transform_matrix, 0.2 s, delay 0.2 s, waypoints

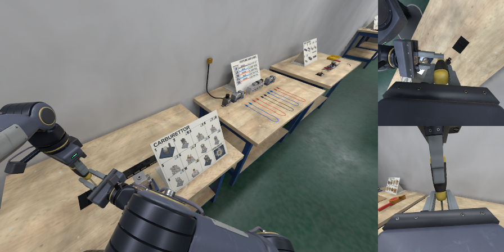R 327 341 286, 45 89 5, 89 -45 0, 26. L 329 345 334, 0 0 -100, 45 89 0, 29. Base. Camera 54 -3 772, 72 -5 -69, -6 -100 0
right matrix: -0.027 0.892 0.450 0.327 -0.042 -0.451 0.891 0.341 0.999 0.005 0.050 0.286; gripper: 0.026
left matrix: -0.893 0.450 -0.004 0.329 0.450 0.893 0.002 0.345 0.005 0.000 -1.000 0.334; gripper: 0.029
base: 0.000 0.000 0.000

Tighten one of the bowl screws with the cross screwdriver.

right matrix: -0.018 0.891 0.454 0.327 -0.038 -0.455 0.890 0.341 0.999 -0.001 0.043 0.286; gripper: 0.054
left matrix: -0.893 0.450 -0.003 0.329 0.450 0.893 -0.003 0.345 0.001 -0.004 -1.000 0.334; gripper: 0.000
